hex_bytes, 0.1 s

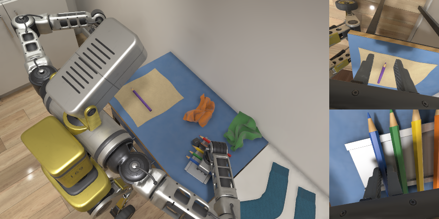R 278 964 303, 0 100 0, 58 0 82, 13. L -173 865 807, 22 94 -26, 77 0 63, 39. Base. Camera 1789, 9 85 52, 99 -11 0

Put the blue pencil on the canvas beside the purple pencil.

80E802771800800800EBB800800800800800800A52800800800
